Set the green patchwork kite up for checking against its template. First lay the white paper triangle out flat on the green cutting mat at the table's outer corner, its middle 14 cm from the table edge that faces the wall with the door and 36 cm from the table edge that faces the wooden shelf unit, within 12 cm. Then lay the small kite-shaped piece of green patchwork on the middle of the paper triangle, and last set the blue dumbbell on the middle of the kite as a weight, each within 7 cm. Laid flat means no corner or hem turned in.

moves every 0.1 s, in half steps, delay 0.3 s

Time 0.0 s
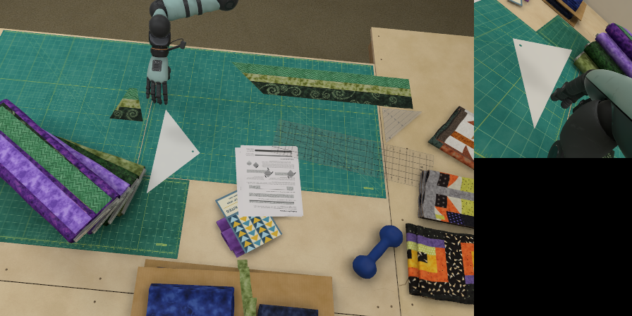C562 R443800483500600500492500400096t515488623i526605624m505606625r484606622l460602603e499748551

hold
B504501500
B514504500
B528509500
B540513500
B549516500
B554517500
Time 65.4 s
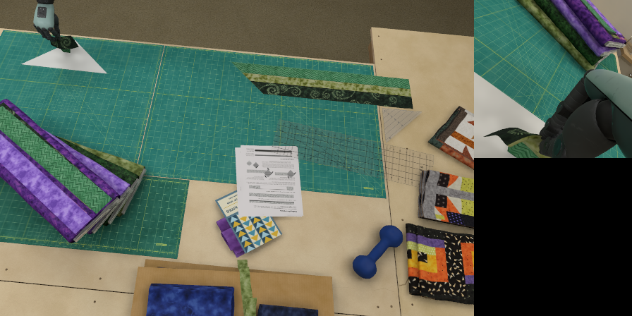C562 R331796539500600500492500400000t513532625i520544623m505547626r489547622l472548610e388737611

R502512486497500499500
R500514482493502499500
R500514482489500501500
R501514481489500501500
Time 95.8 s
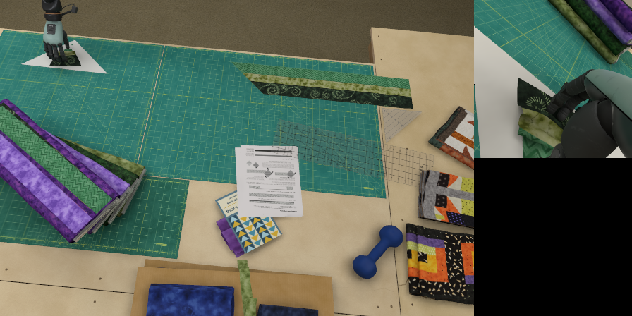C562 R332817539500600499498499400058t515510624i524583626m505583625r486584622l464584610e386735609

R501504502
Rm500501500
Ri500502499m500501500
Rt500501500
R503506501
hold
Ri500499501m500502501
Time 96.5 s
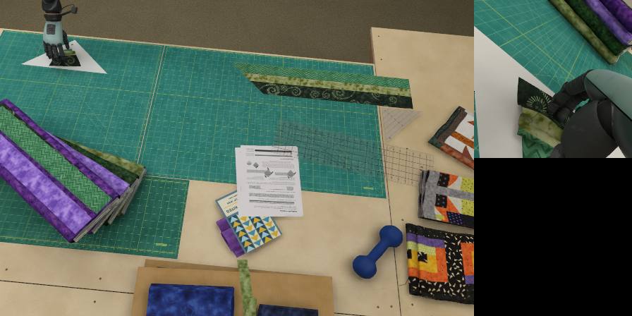C562 R331817539499600499498499400058t515510624i524583625m505583625r486584622l464584610e385735609

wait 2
R500498500t500502501
R502496499
R502494495t500501500
R500494491t500499500m500499500
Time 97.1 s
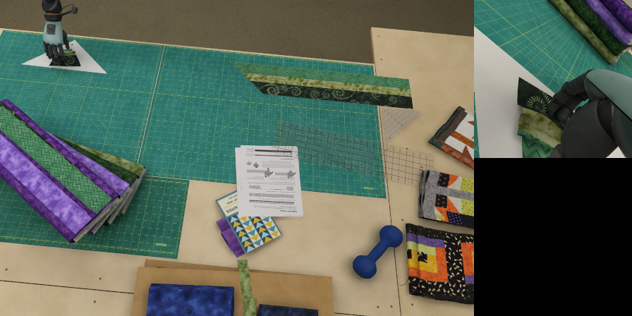C562 R332817539499600499498499400059t515510624i524584626m505583625r486584622l464584610e386735609

R498496488
R498500488t500499500
R500504491
R498506496
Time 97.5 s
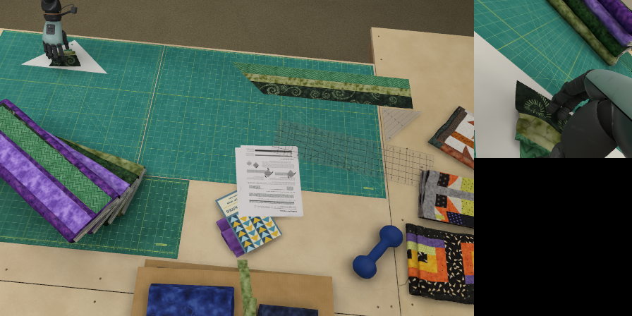C562 R332816538500600499498499400058t515511625i524583626m505584626r486584622l464584610e386735608

R500506500
R500504500
hold
hold
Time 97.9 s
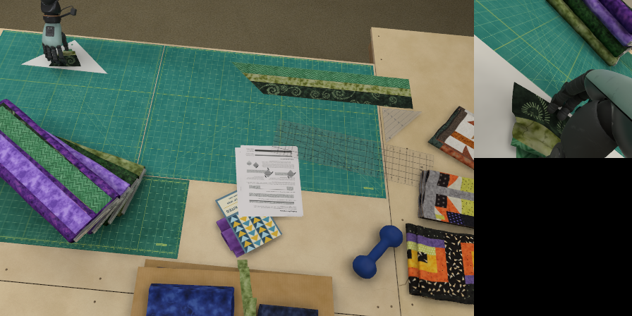C562 R331816536500600499498499400058t515510625i524583626m505584626r486584622l464584610e384734607

hold
R501504502t500500499m500500499
R501506502
hold
Rt500501500
R501506502
Rm500500501
hold
hold
Rt499502501
R501504502
Ri500501499
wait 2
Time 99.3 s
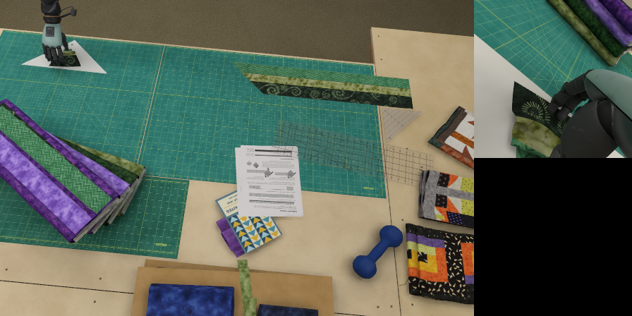C562 R331817536499600499498499400059t515510624i524583626m505583625r486584622l464584610e384733607

Ri500500501
Rt499499500i500502501m500503500r500503500l499503500
R502506504t499495500i501506501m500508500r499506500l499506499
R501506506t499491500i501508500m500511500r499508500l499507499
R502506508499500498500t499489499m500511499
R503506510t499489499m500508499
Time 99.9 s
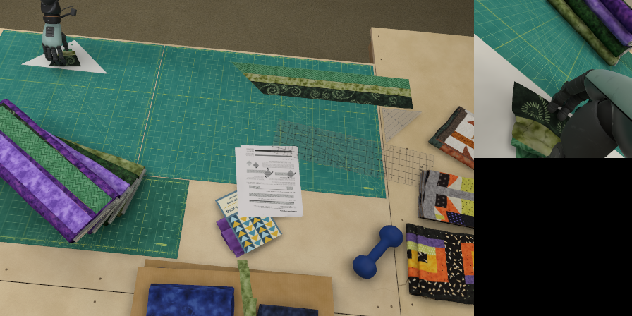C562 R331817536499600500498500400059t515510625i524584626m505584625r486584622l464585610e384733607

R503506510t500491499m500504500l500501500
R503504510t500493499m500498501
Rt501500500m500499501r500499500l500499500
Rt501512501i500496500m500495500r500496500l501497501
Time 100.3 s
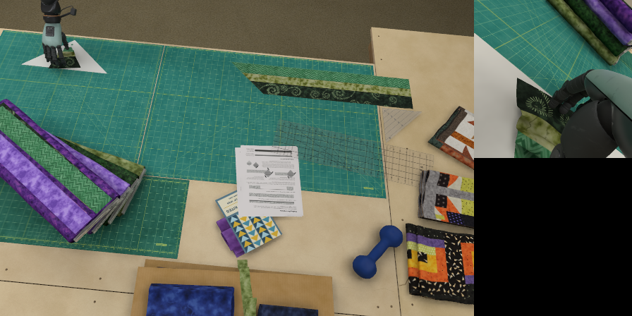C562 R331817537500600499498499400077t514502624i525592626m505596625r485592622l463591608e384734607

R502504504500500500500t501521501i499492501m500493500
Rt501526500i499489501m500492500r500498500
Rt501522499i499492500m500494500r500498500l500500499
Rt501512499i500496499r500496500l500498500
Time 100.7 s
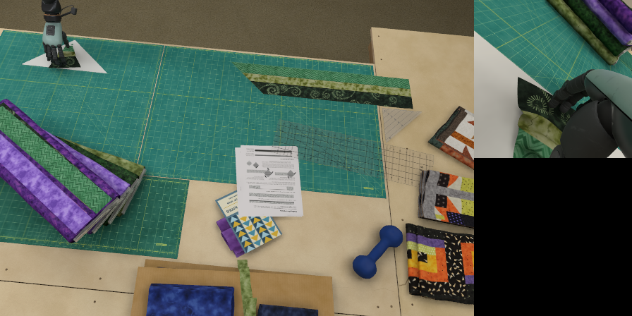C562 R331817538500600499498499400080t515499624i525592626m505597625r485591622l463588609e385734608

Rt501506499i500496499m500494500r501493500l501495500
Ri500495499m500493500r501491500l501494499
Rt500502500r501492500l501495498
Rm500496500r501493500l501496498
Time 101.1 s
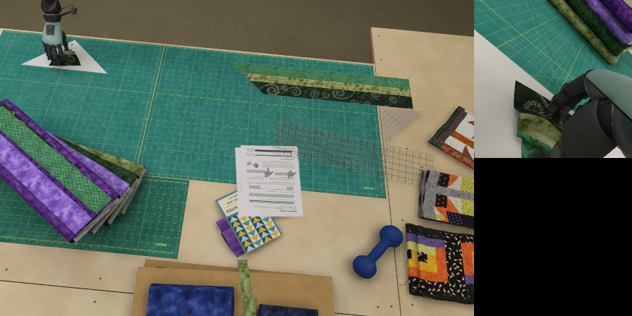C562 R331817538500600499498499400052t515518624i524582626m505589625r486587622l464584610e385734608

Rt500501500l500498499
Rm500498500r500497500
Rr500498500l500498500
Rt501500500
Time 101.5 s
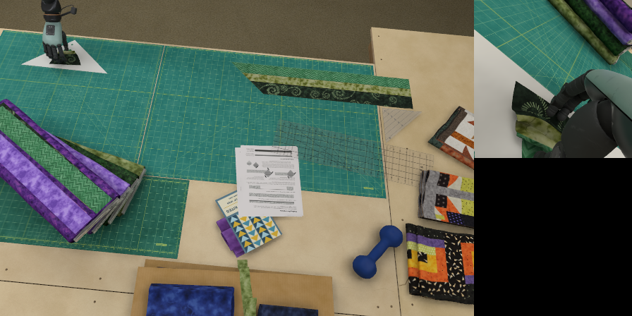C562 R331817538500600499498499400047t515518624i523577625m505582625r487577622l466576609e385734608

R503506501
hold
hold
hold
R500500500500500500500
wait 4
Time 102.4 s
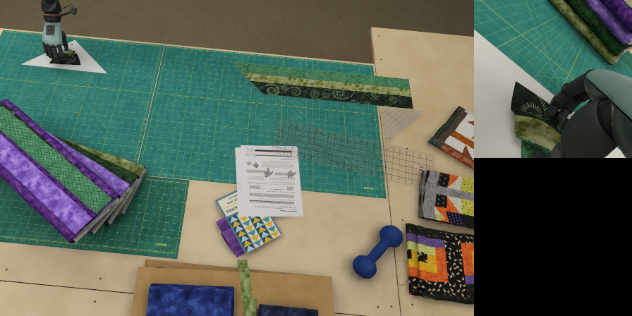C562 R331817538500600500498500400046t515517624i523577625m505580625r487574622l466574609e385734608

R503504501t500497501i500503501m500503501r500503501l499503500
R504506503t499485501i501511502m500513501r499515502l498511499
Rt500474500i502521501m500523501r498523501l495522497
R503508505t500473498i502521499m500523499r498527499l495522495
R504508507t500476495m500518498r498519498
Rt500487496i501508498m500516498l498507497
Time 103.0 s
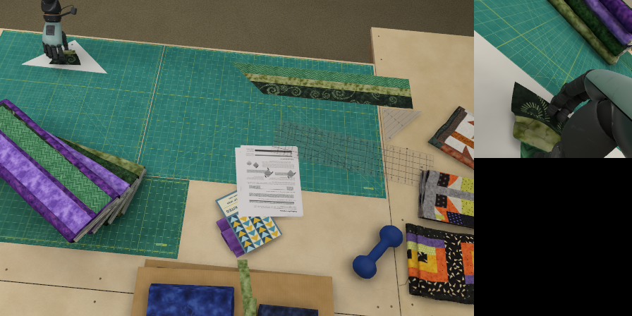C562 R331817538499600499498499400052t515516625i524581626m505584626r486579623l465578609e385734608

R503504501t500497499m500512498r500503499
R501504502t500502501m500507499
R501502502i500501500m500502500
Rt500502501m500495501
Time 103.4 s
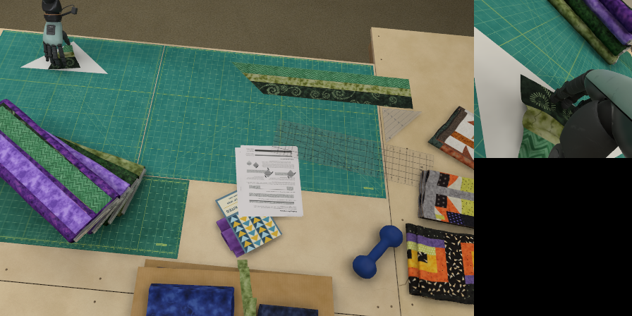C562 R331817539499600499498499400096t515485622i526603625m505607625r484606622l461600604e385734609

R501502502m500493502
Rt500502501
Rm500495501
R502504504m500494501
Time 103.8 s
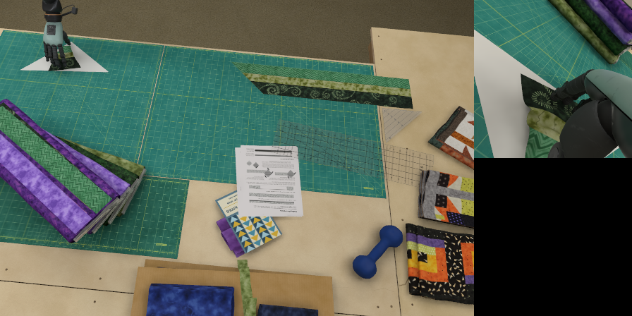C562 R332817539500600499498499400096t515487623i526606624m505613624r484607622l461600604e385735609

Rm500494501
R502504504m500494501
R502504504m500493501
hold
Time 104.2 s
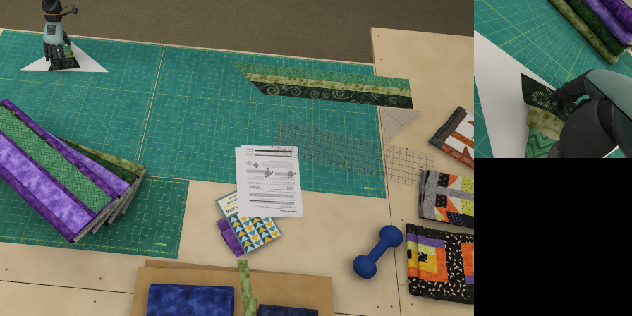C562 R332817539499600499498499400096t515488623i526606624m505609625r484607622l461601604e385735609

R503504505
R501504506m500494501
Rm500494502
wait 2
R501504506
R501502506
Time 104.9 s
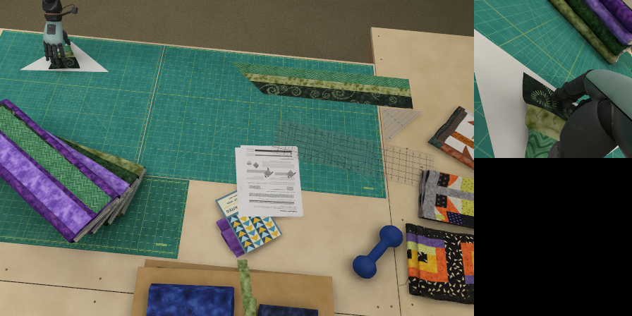C562 R331817539499600498498498400096t515488623i526606624m505606625r484607622l461601604e385735609

R502498504
R502488504t500499500
R501480502m500498500
R500476500m500503499
R500476500m500505499
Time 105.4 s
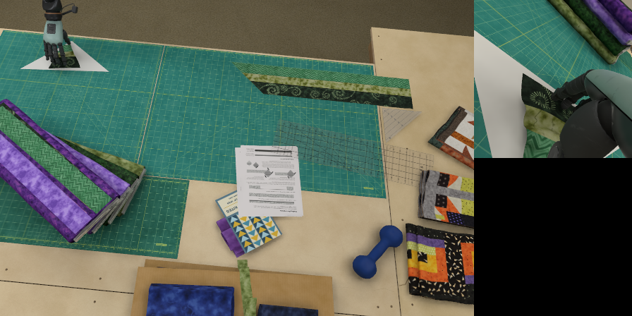C562 R332817540499600499498499400096t515489623i526606624m505604626r484607622l461601604e386735610

R498486501499500498500
hold
hold
R502500499
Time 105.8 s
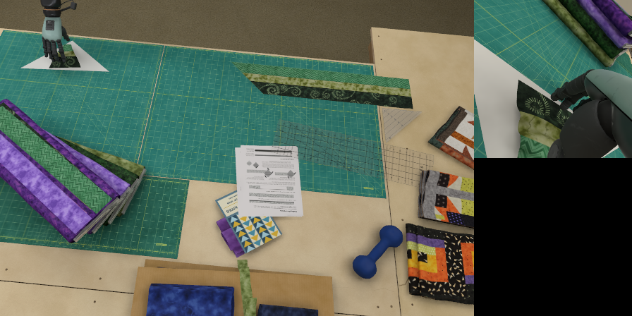C562 R332812540499600499498499400096t515488623i526606624m505604626r484607622l461601604e387736610

Rt500504501i500498501m500499500r500498500l500498501
R501502497t500507501i500495501m500495499r500495500l501496502
R500502496500498500500t500507501i499492501m500492500r501492500l501496502
R499502494500496500500t500506501m500490500r501490500l501495502
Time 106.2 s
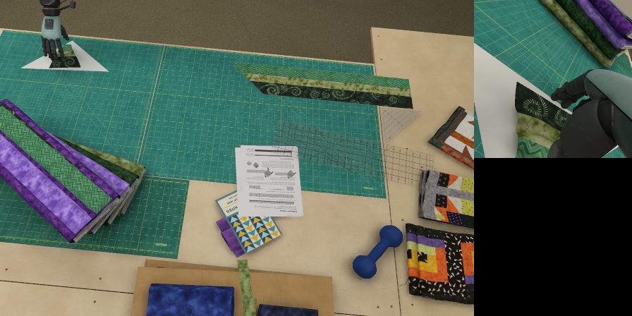C562 R332811540500600499498499400096t515488623i526606624m505606626r484606622l461601604e387736610

R496504493500496500500i500495500m500494501r500495500
R499506494500496500500i500496500m500496500r500496500
R499504494501494502500
R500506496500494500500
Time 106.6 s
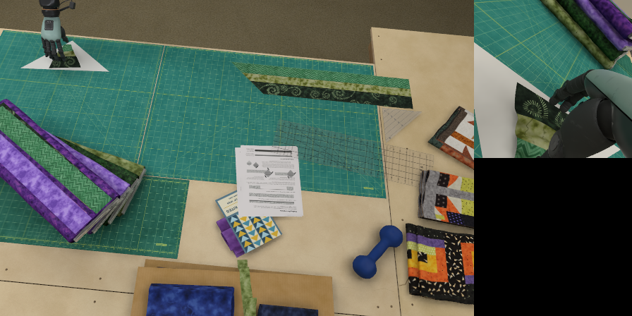C562 R332812539500600499500499400087t515495624i525597626m505597625r485596622l462593608e386735610

R498508496500494500500t500500499
R499508498500496500500
R501508497500496500500t500505501i500497500m500498500
R500508500500494500500t499500500i500499500m500499500
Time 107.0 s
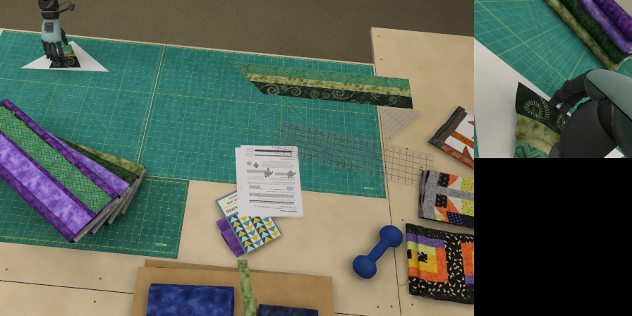C562 R331813538500600499504499400082t515497625i525594626m505594625r485594622l463590609e383733608

R499506498t500501500
R499504498500498500500t500507500i500497500m500498500
R502506499500496500500t500499500i500501500m500501500
Rt500499500i500501500m500501500
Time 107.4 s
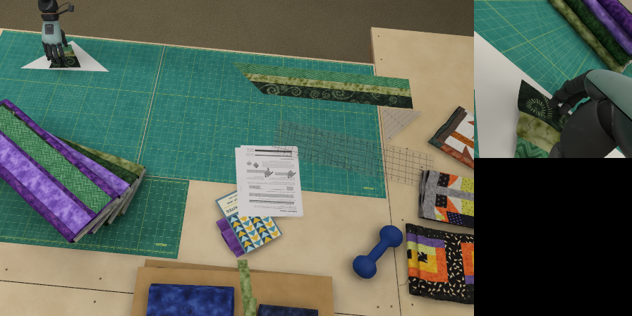C562 R331815538500600499508499400078t515499625i525592626m505593625r485594622l463590609e380731607

Rt500497499i500503500
hold
hold
hold
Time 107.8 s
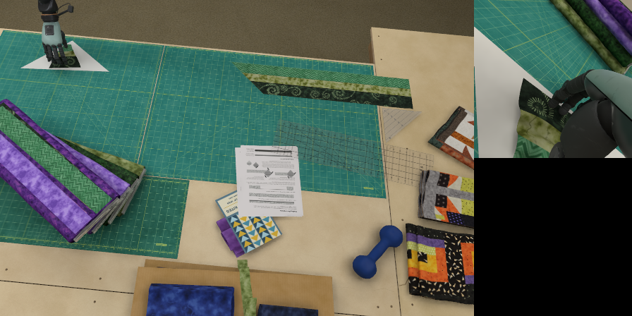C562 R331816538500600499510499400078t515500625i525593626m505593625r485594622l463590609e379729606

hold
hold
R499500503
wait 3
R500502500
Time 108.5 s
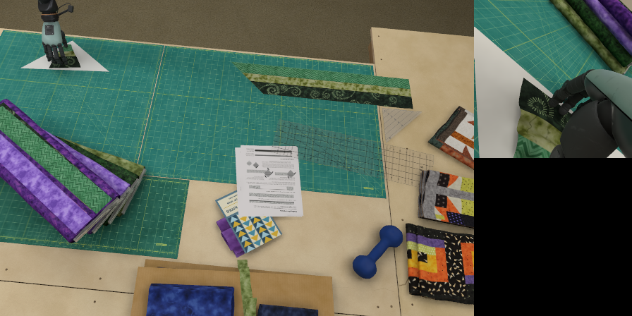C562 R331816538500600499510499400079t515500624i525594626m505594625r485594622l463590609e379729606

R500504500
R499506498
R499506498
R500506500
R503508501
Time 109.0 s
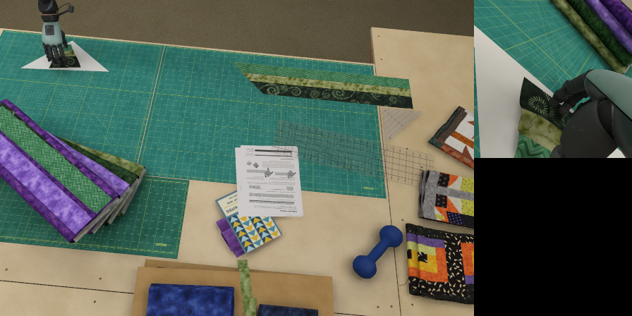C562 R331816538500600499510499400079t515500624i525594626m505594625r485594622l463590609e379729606

hold
hold
Rm500502501
R502506504
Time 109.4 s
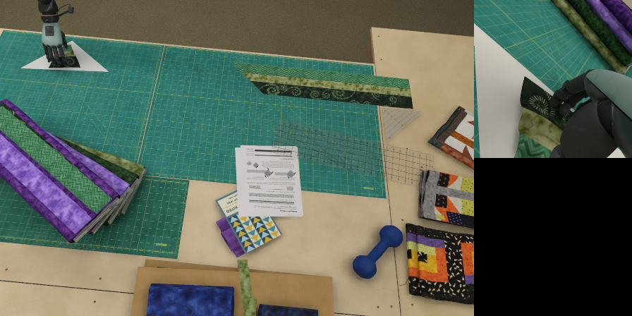C562 R331817537500600499510499400079t515499624i525594626m505593625r485594622l463590609e378728606

Rt499502501
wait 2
Rm500502500
hold
Rt499502500i500499500m500499500r500497500l500501500
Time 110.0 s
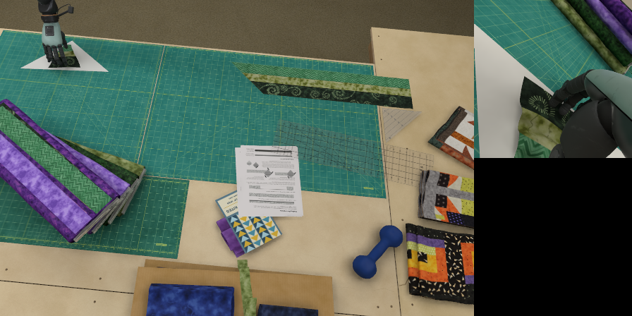C562 R331817538500600499510499400079t515500625i525594626m505593625r485594622l463590609e378729606

Rt500507500i500497500m500498500r501494500l500498501
R500500500t500511501i500494501m500496500
Rt500512500r500496500
Rt500510500i500495500m500496500r500497500l500498500
Rt500507500i500496500m500497500r500497500l500498500
Rt500507500i500495499m500495500r500495500l501496500
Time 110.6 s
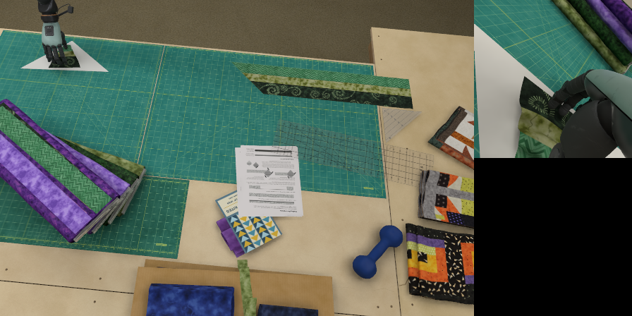C562 R331817538500600499510499400070t515506625i524590626m505591625r485589622l463588609e378729606

R500500500t500508500i500495500m500495500r500495500l501497499
Rt500508499i500496499m500495500r500495500
Rt500508499i500494500m500494500r501494500l501497498
Rt501508498i499493499m500492499r501493500l501495499
